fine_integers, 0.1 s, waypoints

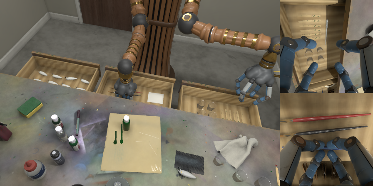R 747 -53 14, 0 1 -100, 71 70 1, 18, tips 0 -20 175, 17 -3 174, -1 18 175, -18 0 175. L 734 588 239, 26 0 -97, 69 70 18, 75, tips 0 47 179, 47 0 178, 0 -47 179, -47 0 179. Camera 1433 115 985, -61 -7 -79, -20 98 6
74722,-5324,1426,-12073,-28936,-132,1811,0,-2005,17471,1745,-310,17447,-87,1766,17495,-1783,2,17474,73407,58754,23927,11267,26684,1417,7489,0,4750,17884,4699,10,17842,19,-4699,17875,-4680,-20,17874

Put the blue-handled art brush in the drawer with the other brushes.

74686,-5325,3422,-12076,-28934,-130,3374,0,-2694,17896,2545,-110,17747,28,2645,17848,-2633,0,17826,73380,58756,23910,11486,26612,1451,7468,0,4761,17883,4712,10,17836,19,-4712,17869,-4694,-20,17868
